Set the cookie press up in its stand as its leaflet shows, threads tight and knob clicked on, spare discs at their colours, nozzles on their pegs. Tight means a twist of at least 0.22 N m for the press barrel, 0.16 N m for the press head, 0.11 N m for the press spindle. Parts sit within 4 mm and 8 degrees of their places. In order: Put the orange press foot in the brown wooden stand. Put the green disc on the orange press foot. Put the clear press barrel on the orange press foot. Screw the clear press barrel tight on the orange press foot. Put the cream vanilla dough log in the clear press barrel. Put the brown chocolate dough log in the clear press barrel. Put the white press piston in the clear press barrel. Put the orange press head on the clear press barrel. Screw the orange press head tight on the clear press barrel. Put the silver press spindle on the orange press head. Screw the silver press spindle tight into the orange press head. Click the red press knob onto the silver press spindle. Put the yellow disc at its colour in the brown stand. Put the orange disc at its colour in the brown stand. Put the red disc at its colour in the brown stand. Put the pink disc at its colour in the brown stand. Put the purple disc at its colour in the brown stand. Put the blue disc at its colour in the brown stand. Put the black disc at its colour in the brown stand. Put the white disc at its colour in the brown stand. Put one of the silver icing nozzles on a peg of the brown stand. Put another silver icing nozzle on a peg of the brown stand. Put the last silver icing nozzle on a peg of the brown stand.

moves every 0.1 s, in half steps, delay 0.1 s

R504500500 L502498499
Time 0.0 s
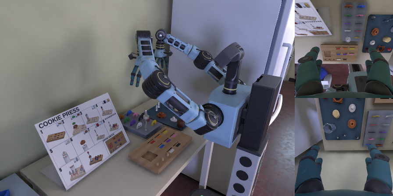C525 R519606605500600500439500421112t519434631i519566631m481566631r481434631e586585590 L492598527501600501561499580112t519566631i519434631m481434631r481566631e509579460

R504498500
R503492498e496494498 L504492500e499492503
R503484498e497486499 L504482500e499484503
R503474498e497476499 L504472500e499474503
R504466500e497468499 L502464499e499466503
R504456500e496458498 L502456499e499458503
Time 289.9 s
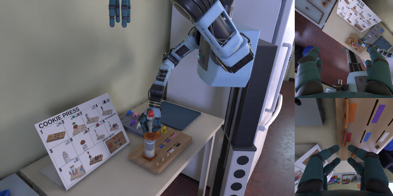C525 R503659501482591463582493444018t519483631i519517631m481517631r481483631e536583589 L474516443500600501502499600112t519566631i519434631m481434631r481566631e527497399

R465450598503498498500
R458470614507500496500
R455484620514502492500
R455494625521502489500
R454500626528502487500
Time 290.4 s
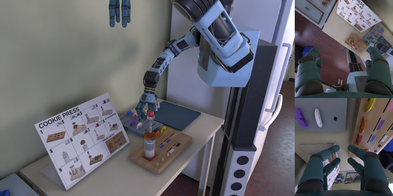C525 R496649521484593467582494443018t519483631i519517631m481517631r481483631e540570601 L474516443500600501502499600112t519566631i519434631m481434631r481566631e527497399

R451504625533504484500
R451512621533504484500
R455518620533504484500
R460524613529504486500
R463526599526502489500
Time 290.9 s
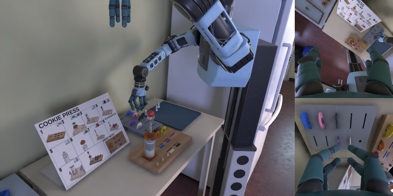C525 R485650549494599488580497441018t519483631i519517631m481517631r481483631e539565604 L474516443500600501502499600112t519566631i519434631m481434631r481566631e527497399

R470530576519502493500e478502483
R480534550
R489530531
R495518515
R500506507503500501500
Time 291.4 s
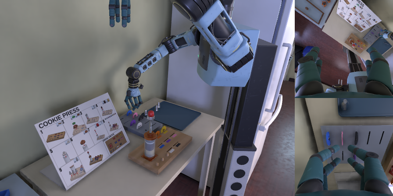C525 R479657565500600500580500439018t519483631i519517631m481517631r481483631e535565601 L474516443500600501502499600112t519566631i519434631m481434631r481566631e527497398

R501500502
hold
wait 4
R503498498
hold
hold
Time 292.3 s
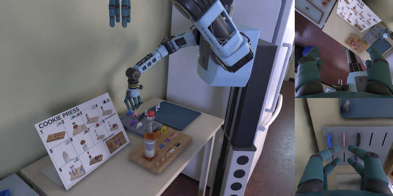C525 R478658566500600501580501439018t519483631i519517631m481517631r481483631e535566601 L474516443500600501502499600112t519566631i519434631m481434631r481566631e527497398

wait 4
R502518499t500501500i500497499m500498499r500503499
R504538500t500505498i500491497m500492497r500509497
R503550498t500501499i500497499m500497499r500503499
R502548499t500505499i500492498m500492498r500508498
R501542497t500499501i500500501m500501501r500499501
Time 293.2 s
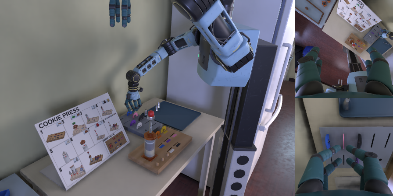C525 R479663566500600501579500439010t519486630i519512630m481513629r481488629e534568599 L474516443500600501502499600112t519566631i519434631m481434631r481566631e527497398

R502534499t500503500i500495499m500496499r500505499
R502522499t500498501i500505502m500504502r500495502
Rm500504502
R504504500
hold
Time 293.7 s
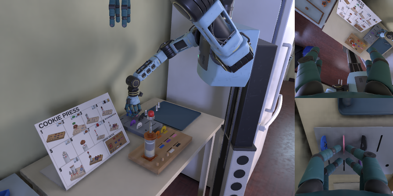C525 R478670566500600501580500439010t519486630i519512630m481513630r481488630e533572596 L474516443500600501502499600112t519566631i519434631m481434631r481566631e527497398

hold
Rr500499500
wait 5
Rt500504500i500495500m500495500r500505500
hold
Ri500495500m500495500
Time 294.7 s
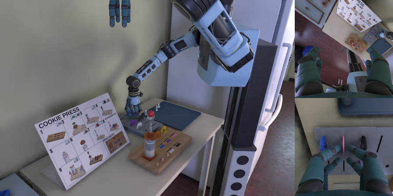C525 R479671566500600501580501439010t519487631i519513631m481513631r481487631e533572596 L474516443500600501502499600112t519566631i519434631m481434631r481566631e527497398

Rt499504500i500495500m500495500r500505500
Rt499504500i500495500m500495500r500505500
Rt500504500i500495500m500495500r500505500
Rt501500500i500498500m500499500r500501500
Rt500507496i500487493m500488494r500511494
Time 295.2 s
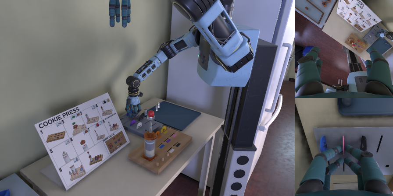C525 R479671566500600501580501439000t519491631i519508632m481507632r481493631e533572596 L474516443500600501502499600112t519566631i519434631m481434631r481566631e527497398

Rt500515492i500476485m500477486r500523486
Rt500521488i500469478m500470479r500530479
Rt500519489i500471480
Rt500519489i500471480r500528481
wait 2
R503474501
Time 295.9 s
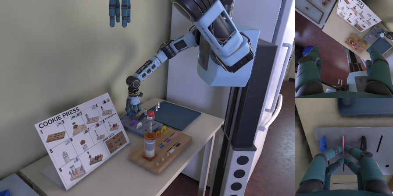C525 R479671566500600501580501439000t519493630i519505630m481505630r481495630e533572596 L474516443500600501502499600112t519566631i519434631m481434631r481566631e527497398

R503450501
R508426497
R514414489498500501500
R535408469493500504500
R557410448486500508500
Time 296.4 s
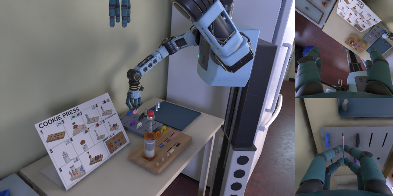C525 R480658565499600500580501439000t519493630i519505630m481505630r481495630e536567601 L474516443500600501502499600112t519566631i519434631m481434631r481566631e527497398

R580426431480500513500
R593444423474500519500
R600466418469500522500
R603482416467500523500
R604494414468498520500
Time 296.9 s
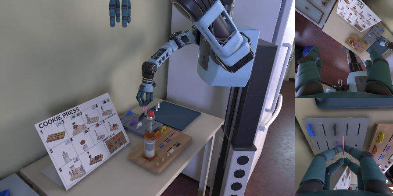C525 R497645549485598484579502439000t519493630i519505630m481505630r481495630e548559610 L474516443500600501502499600112t519566631i519434631m481434631r481566631e527497398

R605502411471498518500
R605514408479498511500
R605524411487500506500e501540487
R601534416
R593538423
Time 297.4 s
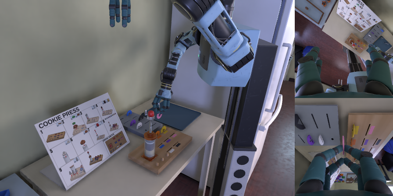C525 R519648530476592469579501439000t519493629i519505630m481505630r481495630e556562612 L474516443500600501502499600112t519566631i519434631m481434631r481566631e527497399

R581544430
R568548443
R547550459
R531544474
R516530488
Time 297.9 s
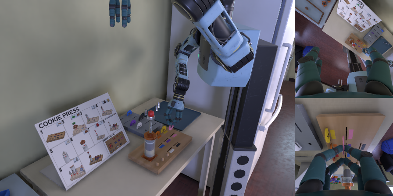C525 R534658517476592468579500439000t519493629i519505631m481505630r481495630e555576605 L474516443500600501502499600112t519566631i519434631m481434631r481566631e527497399

R507516496t500518490i501470479
hold
hold
hold
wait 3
R502504499495494496500
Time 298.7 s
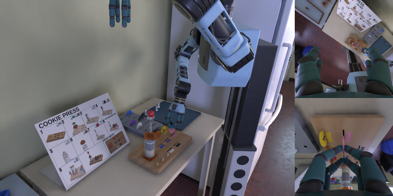C525 R535661516476592468579500439000t519493629i519505630m481505630r481495630e555579603 L474516443500600501502499600112t519566631i519434631m481434631r481566631e527497399

R502508499493490493500
R502508499
R503506501
R503504501499498498500
R503506501
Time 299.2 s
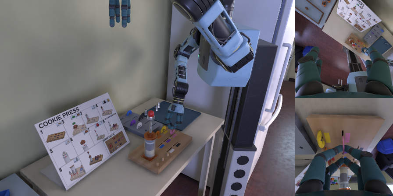C525 R535662516480591464582495443000t519493629i519505630m481505630r481495630e554578603 L474516443500600501502499600112t519566631i519434631m481434631r481566631e527497399

R503510501
R503514501
R503512501
R502508499
hold
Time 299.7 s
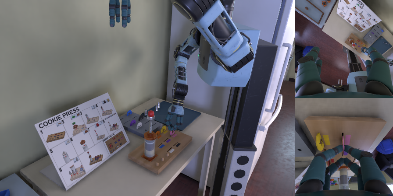C525 R536665516481591464582495443000t519493629i519505630m481505630r481495630e554579603 L474516443500600501502499600112t519566631i519434631m481434631r481566631e527497399

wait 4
Ri501470479
Ri501470479
Ri501470478
Ri501470478
Ri501470478
Rt499518491i501470479
R503510501i501470478
R501518502i501470478
R501518502i501470478
Ri501470478
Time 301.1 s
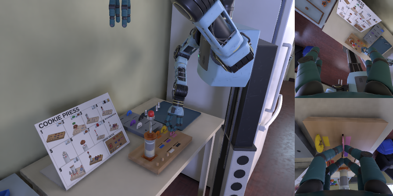C525 R536667516481591464582495443000t518493630i519505630m481505630r481495630e554579602 L474516443500600501502499600112t519566631i519434631m481434631r481566631e527497399

Ri501470478
Ri501470478
Ri501470478
Ri501470478
hold
Rt500514493i501476485m500478486r500522487
Rt500505498i500491496m500492496r500508496
Rt500499500i500501500m500501500r500499500
Rt500497500i500503500m500503500r500497500
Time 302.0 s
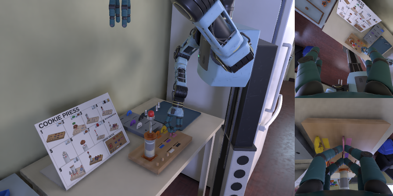C525 R535668516481591464582495443000t518492630i519506631m481506630r481494630e554580602 L474516443500600501502499600112t519566631i519434631m481434631r481566631e527497399

Rt500495500i500505500m500505500r500495500
Rt500491500i500510499m500509500r500492500
Rt500492501i500509500r500492501
Rt500496501i500506500
R502496499m500504501r500496501
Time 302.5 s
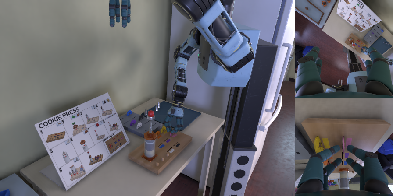C525 R535668516481591464582495443017t518483630i519516631m481514631r481486631e554580602 L474516443500600501502499600112t519566631i519434631m481434631r481566631e527497399

R502478499
R502454499m500501500
R494432501
R483420506502500499500
R452422518511500495500
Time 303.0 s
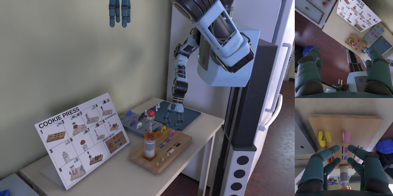C525 R535659516481591464582495443018t518483631i519517631m481517631r481484631e554577604 L474516443500600501502499600112t519566631i519434631m481434631r481566631e527497399

R426434530520502490500
R407456540530504484500
R397474543535504480500
R393490544538504478500
R390498543538504478500
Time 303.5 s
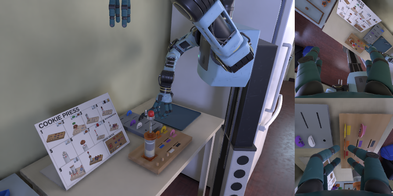C525 R517649524489598482581498441018t518483631i519517631m481517631r481483631e545571604 L474516443500600501502499600112t519566631i519434631m481434631r481566631e527497399

R387504545532502483500
R385506546521502489500
R384510549513502494500
R389514548
R401520546
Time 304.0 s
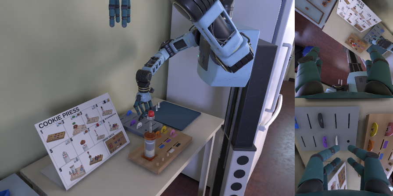C525 R492650535500600500579500439018t518483631i519517631m481517631r481483631e532571596 L474516443500600501502499600112t519566631i519434631m481434631r481566631e527497398

R418526539
R441532530
R461534517
R481526507
R492512503
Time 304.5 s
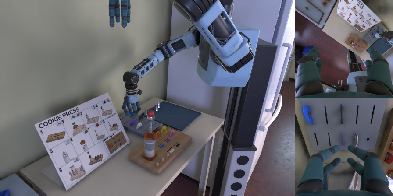C525 R477657542501600501579500439018t518483631i519517631m481517631r481483631e528572590 L474516443500600501502499600112t519566631i519434631m481434631r481566631e527497398

hold
hold
R503500501
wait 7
R502518499t500502499i500497499m500497499r500504498
R500538500t500505498i500492497m500492497r500509497e492510484
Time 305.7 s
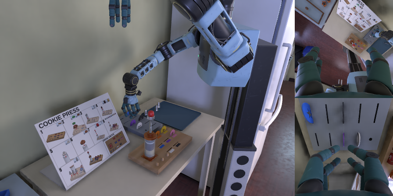C525 R476658542500600501579501439018t518483631i519517631m481517631r481483631e527573590 L474516443500600501502499600112t519566631i519434631m481434631r481566631e527497398

R502550499t500502499i500497499m500498499r500503499
R500548500t500504499i500494498m500494498r500506498
R502542499t500506498i500491497m500491497r500509497
R503534501t500498501i500501501m500501501r500499501
R503520498i500505503m500505503r500494503
